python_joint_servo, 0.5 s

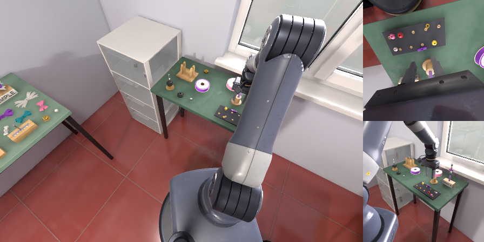R joints 25 50 79 0 51 8, 517 -215 98, 1 0 -100, 54 84 0, 40. Torso joints 463. Base. Camera 10 145 755, 53 -6 -85, -11 -99 0
arm.servo_j([0.442, 0.874, 1.372, 0.003, 0.889, 0.132])
arm.gripper.move(0.040)
torso.move(0.463)
base.move(0.000, 0.000, 0.000)

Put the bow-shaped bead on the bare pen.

arm.servo_j([0.439, 0.935, 1.435, 0.004, 0.767, 0.131])
